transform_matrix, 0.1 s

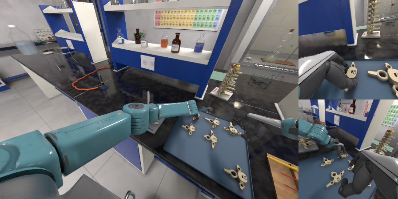R 512 -223 136, -17 43 -89, 93 36 0, 29, tips 16 17 107, 16 77 108, 6 43 74. L 664 -77 21, 17 -47 -87, -94 -35 0, 22, tips 15 -21 124, 15 -72 126, 7 -43 74. Base. Head 23 40. Camera 129 34 528, 71 30 -64, 40 -92 0
right matrix: -0.319 0.933 -0.167 0.512 0.826 0.361 0.433 -0.223 0.464 0.000 -0.886 0.136; gripper: 0.029; thumb: 0.016 0.017 0.107; index: 0.016 0.077 0.108; middle: 0.006 0.043 0.074
left matrix: 0.308 -0.935 0.175 0.664 -0.810 -0.354 -0.467 -0.077 0.499 0.002 -0.867 0.021; gripper: 0.022; thumb: 0.015 -0.021 0.124; index: 0.015 -0.072 0.126; middle: 0.007 -0.043 0.074
base: 0.000 0.000 0.000
head: 0.407 0.693

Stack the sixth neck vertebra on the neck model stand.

right matrix: -0.104 0.993 -0.052 0.519 0.883 0.116 0.455 -0.287 0.458 0.002 -0.889 0.129; thumb: 0.016 0.017 0.106; index: 0.016 0.078 0.108
left matrix: 0.308 -0.935 0.175 0.664 -0.810 -0.354 -0.468 -0.077 0.499 0.002 -0.866 0.021; gripper: 0.021; thumb: 0.015 -0.022 0.124; index: 0.015 -0.070 0.126
